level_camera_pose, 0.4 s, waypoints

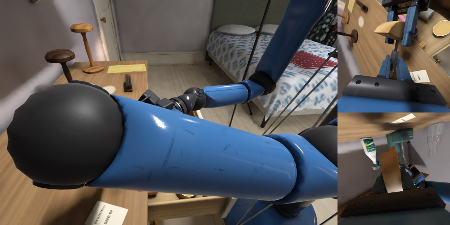R -78 268 263, -73 0 -69, 69 0 -73, 38. L -115 260 220, -20 77 60, 55 60 -58, 21. Camera 560, 1 61 79, 100 -1 0
R481567316427500431569500427038 L471565305480577560555560442021

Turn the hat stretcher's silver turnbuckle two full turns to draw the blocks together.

R480567316427500431545576453024 L471564306497591542565534432010
